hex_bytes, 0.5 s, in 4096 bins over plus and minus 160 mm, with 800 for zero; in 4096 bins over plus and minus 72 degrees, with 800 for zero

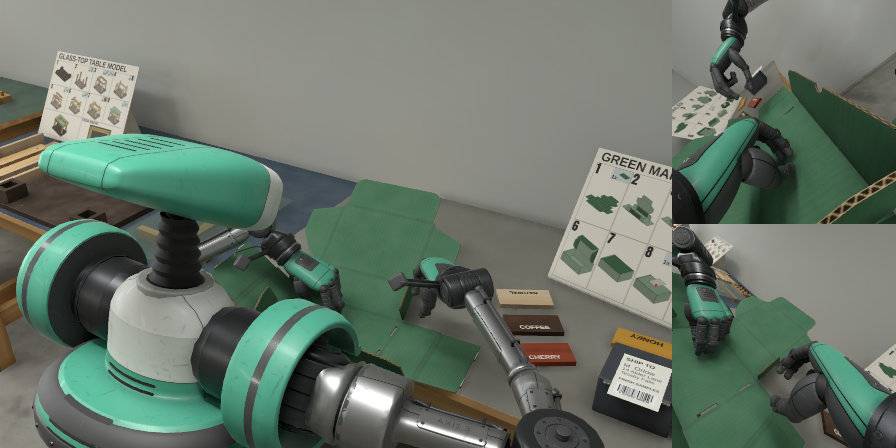R 143 718 1015, -16 92 35, 1 -36 93, 32, tips 15 24 124, 24 71 125, 6 70 125, -10 40 66, -22 39 60. L -40 808 1093, 21 98 -6, -83 21 52, 8, tips 16 -36 124, 24 -60 125, 7 -59 125, -10 -40 66, -21 -39 59. Base. Camera 1629, -1 48 88, 100 2 0

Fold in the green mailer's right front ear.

8365546F792B84C4298B17FE8058007FD7FF801800814801800800800800800800800800800800800800D537EB81F800800800800800800800800800800800800800800800800
